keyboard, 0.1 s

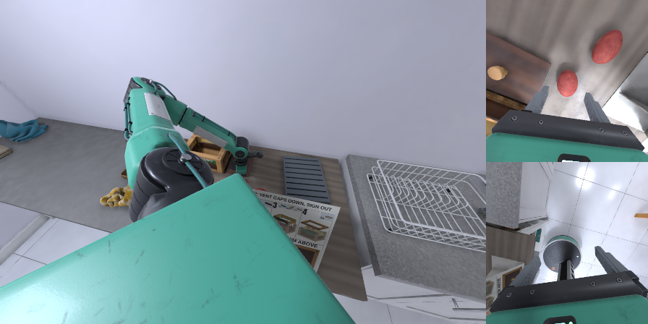R 494 459 -161, 0 100 0, 21 0 -98, 110. L -11 677 500, 0 100 0, 5 0 -100, 72. Base. Head 58 48. Camera 751, 0 75 67, 100 0 0

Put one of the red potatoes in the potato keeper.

L> f1
